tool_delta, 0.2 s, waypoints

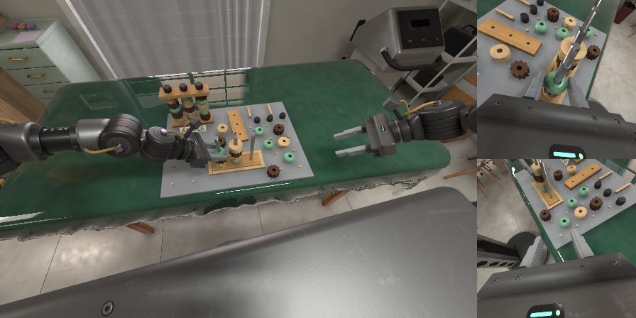R 306 425 322, -75 65 16, 20 0 98, 54. L -65 497 345, 68 64 35, 45 0 -89, 43. Camera 598, 0 84 54, 100 0 0

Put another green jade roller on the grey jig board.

R500500500 L513500489500500500497
